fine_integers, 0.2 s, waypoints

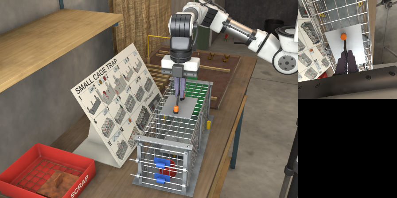R 546 370 214, -1 1 -100, -100 -9 1, 4. Base. Camera 265 1237 732, 35 -78 -51, -92 -40 -2
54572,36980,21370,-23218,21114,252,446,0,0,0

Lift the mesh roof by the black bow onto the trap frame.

54572,36980,21270,-23217,21115,256,0,6,8,0
